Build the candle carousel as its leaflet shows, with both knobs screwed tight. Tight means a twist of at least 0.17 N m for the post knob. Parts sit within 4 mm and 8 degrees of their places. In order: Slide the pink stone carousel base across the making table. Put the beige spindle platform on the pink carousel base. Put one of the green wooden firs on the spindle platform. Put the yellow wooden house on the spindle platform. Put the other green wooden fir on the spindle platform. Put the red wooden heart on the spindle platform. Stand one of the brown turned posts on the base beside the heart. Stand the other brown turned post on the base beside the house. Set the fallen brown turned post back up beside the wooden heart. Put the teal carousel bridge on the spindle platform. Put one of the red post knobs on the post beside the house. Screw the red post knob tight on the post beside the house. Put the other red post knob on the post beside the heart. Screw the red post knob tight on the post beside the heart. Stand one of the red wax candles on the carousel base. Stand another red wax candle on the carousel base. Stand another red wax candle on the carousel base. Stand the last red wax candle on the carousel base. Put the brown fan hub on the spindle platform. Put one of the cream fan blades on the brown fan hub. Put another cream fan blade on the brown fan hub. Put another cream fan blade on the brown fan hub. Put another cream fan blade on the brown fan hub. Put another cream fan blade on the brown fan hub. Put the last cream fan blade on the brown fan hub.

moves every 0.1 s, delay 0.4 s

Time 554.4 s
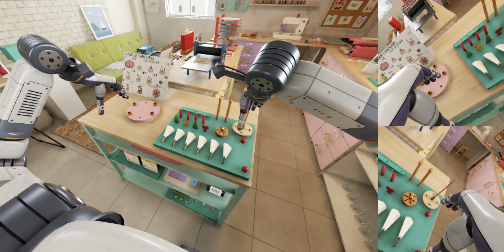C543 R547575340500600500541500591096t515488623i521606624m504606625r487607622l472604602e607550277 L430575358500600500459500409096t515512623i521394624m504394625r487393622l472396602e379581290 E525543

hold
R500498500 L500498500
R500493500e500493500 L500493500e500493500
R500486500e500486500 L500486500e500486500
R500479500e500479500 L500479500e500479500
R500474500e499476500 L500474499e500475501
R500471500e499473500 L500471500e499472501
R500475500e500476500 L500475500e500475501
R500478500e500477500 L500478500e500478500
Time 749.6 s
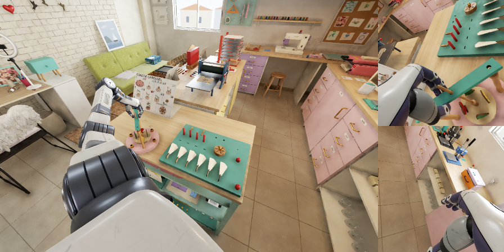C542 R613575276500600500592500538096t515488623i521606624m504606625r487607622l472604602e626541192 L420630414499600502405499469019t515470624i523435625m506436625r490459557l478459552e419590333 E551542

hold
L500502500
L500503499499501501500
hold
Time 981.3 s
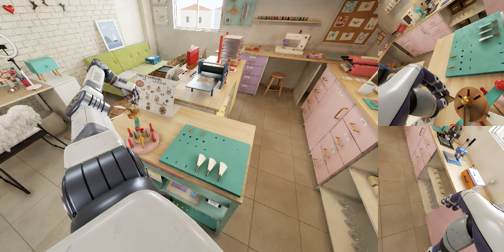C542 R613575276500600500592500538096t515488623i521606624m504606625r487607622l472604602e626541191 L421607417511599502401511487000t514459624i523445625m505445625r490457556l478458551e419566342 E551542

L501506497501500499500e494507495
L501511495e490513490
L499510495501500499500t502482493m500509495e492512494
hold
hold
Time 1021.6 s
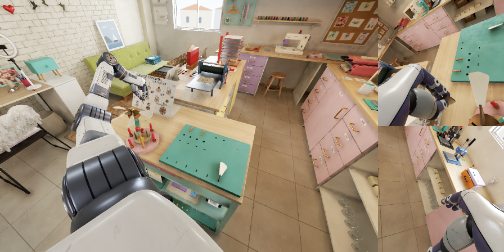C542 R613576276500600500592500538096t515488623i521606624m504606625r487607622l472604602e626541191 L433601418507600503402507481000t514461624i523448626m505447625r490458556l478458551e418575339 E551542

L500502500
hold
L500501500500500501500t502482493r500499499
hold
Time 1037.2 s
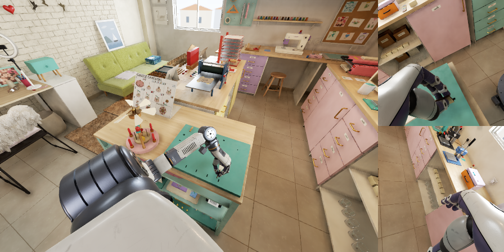C542 R613576276500600500592500538096t515488623i521606624m504606625r487607622l472604602e626541192 L538662340489597477410500543000t515461624i525448625m506447624r490459558l478460553e458628318 E551542

L446461530500466499500e462494483
L445460530500466499500i496510496r499499499e467494482
L445460529500468500500e473494485
L445462528500469500500
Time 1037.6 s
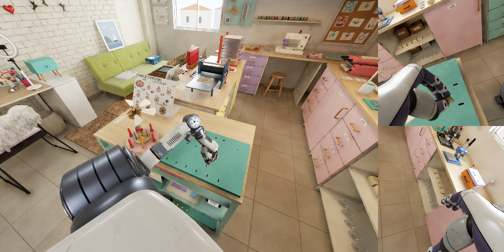C542 R613576276500600500592500538096t515488623i521606624m504606625r487607622l472604602e625541191 L523648350496597475403502523000t515461623i525448625m506447624r490459557l478459552e445625317 E551542

L446464528500469500500
L445465527500469500500
L446467527501470500500
L446468528501471500500
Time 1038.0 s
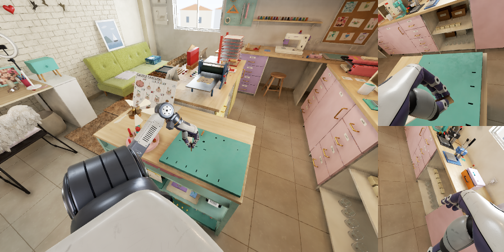C542 R613576276500600500592500538096t515488623i521606624m504606625r487607622l472604602e626541191 L501632362509597477403503477000t515461623i523448625m506447624r490458556l478458551e432623311 E551542

L445468529501471500500
L442466530500469500500
L442468530500469501500
L441470531501468501500
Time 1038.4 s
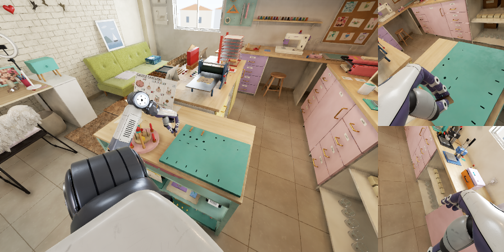C542 R613576276500600500592500538096t515488623i521606624m504606625r487607622l472604602e626541191 L479617373519597484421505438000t515461623i523448625m506447624r490457556l478458551e425620307 E551542

L442475531501472501500
L441480532501478501500
L439487534500486501500
L438496536500493501500
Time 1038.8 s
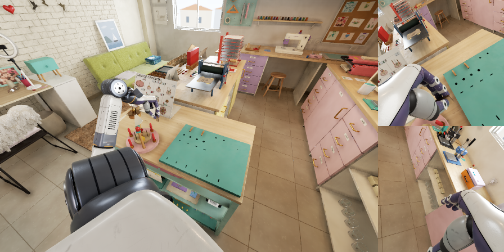C542 R613576276500600500592500538096t515488623i521606624m504606625r487607622l472604602e626541191 L457604385524597493454505412000t515461623i523448625m506447624r490457556l478458551e421615310 E551542

L444509534
L454524529
L469534520
L484536511
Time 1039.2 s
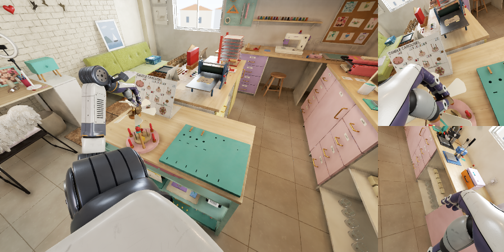C542 R613576276500600500592500538096t515488623i521606624m504606625r487607622l472604602e626541192 L433595397525597502483506402000t515461623i523448625m506447624r490457556l478458551e416608316 E551542

L494529504
L498516501
hold
hold
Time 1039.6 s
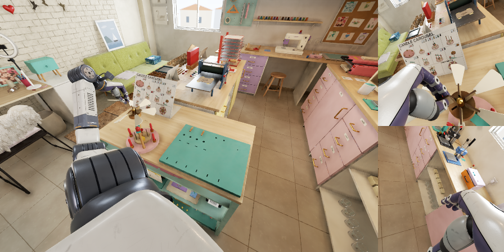C542 R613576276500600500592500538096t515488623i521606624m504606625r487607622l472604602e626541191 L414602409525597502485506401000t515461623i523448625m506447624r490457556l478458551e415602319 E551542

hold
L504501498501494501500
L507501496501488502500
L508502495501486502500
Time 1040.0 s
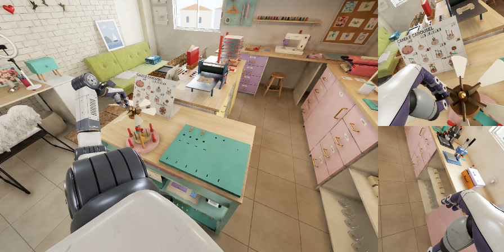C542 R613576276500600500592500538096t515488623i521606624m504606625r487607622l472604602e626541191 L412609410524597502485506401000t515461623i523448625m506447624r490457556l478458551e415605318 E551542

L506503497501488502500
L503503498501493501500
hold
hold
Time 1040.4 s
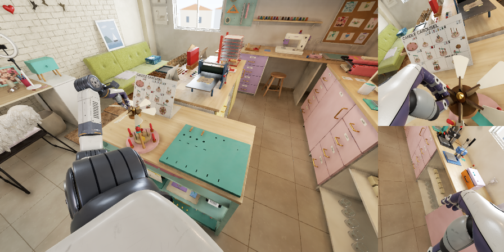C542 R613576276500600500592500538096t515488623i521606624m504606625r487607622l472604602e626541191 L414609409522597506495507400000t515461623i523448625m506447624r490457556l478458551e416607316 E551542

hold
hold
hold
L500500500499499500500
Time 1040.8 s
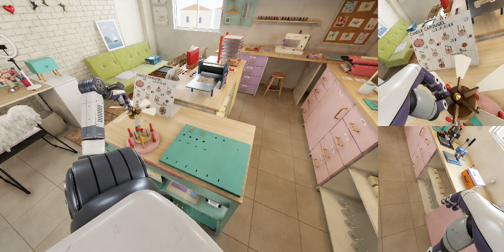C542 R613576276500600500592500538096t515488623i521606624m504606625r487607622l472604602e626541191 L415610408520598509504508400000t515461623i523448625m506447624r490457556l478458551e418610313 E551542

L500501501
L500503501
L500505500
L499506499
L499505499
L500505500
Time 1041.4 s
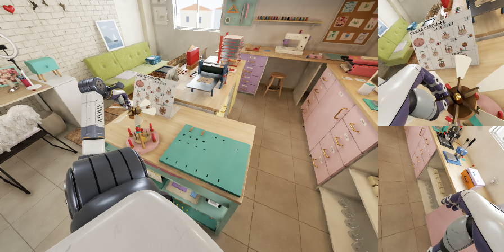C542 R613576276500600500592500538096t515488623i521606624m504606625r487607622l472604602e626541191 L415610408520598508504507400000t515461623i523448625m506447624r490457556l478458551e418610314 E551542

L500505500
L500506500
L500505500
L500505500
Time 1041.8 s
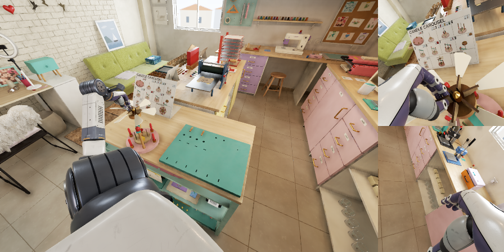C542 R613576276500600500592500538096t515488623i521606624m504606625r487607622l472604602e626541191 L415612408520598508504507400000t515461623i523448625m506447624r490457556l478458551e418611313 E551542

L499504500
hold
hold
hold
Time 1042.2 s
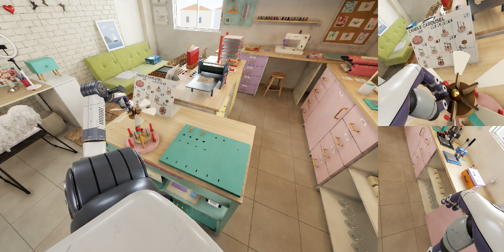C542 R613576276500600500592500538096t515488623i521606624m504606625r487607622l472604602e626541191 L415614408520598508504507400000t515461623i523448625m506447624r490457556l478458551e418612312 E551542

hold
hold
Lt501491497i499506498m500504498
Lt500501500i500501500m500501500
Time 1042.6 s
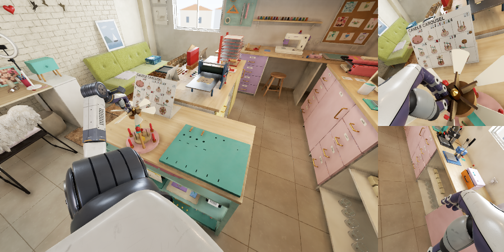C542 R613576276500600500592500538096t515488623i521606624m504606625r487607622l472604602e626541192 L415615408520598508504507400000t515461623i523448625m506447624r490457556l478458551e418612312 E551542

Lt500502500i500498500m500498500
Lt500503500i500496500m500496500
hold
hold
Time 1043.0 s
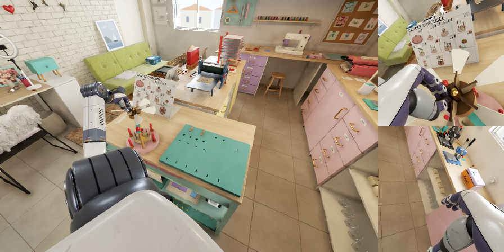C542 R613576276500600500592500538096t515488623i521606624m504606625r487607622l472604602e626541192 L415615408520598508504507400000t515461623i523448626m506447624r490457556l478458551e418612312 E551542

Lt500499500i500497500m500498500r500500503l501502502
Lt500500501r500501504l500501503
L500500499r500501503l500501503
L500500498r501503504l500501502
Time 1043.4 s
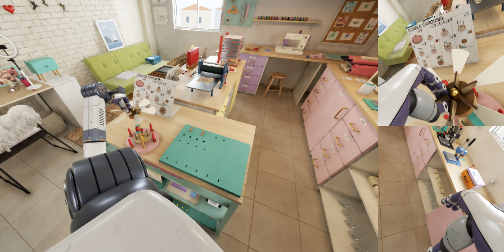C542 R613576276500600500592500538096t515488623i521606624m504606625r487607622l472604602e626541191 L415616408520598508504507400006t515465624i523444626m507443625r490457556l478458551e419612312 E551542

L500498498l500500502
L500493499r500501503l501500502
L500486500m500499501
L500480500t500501500r500499503l501501503
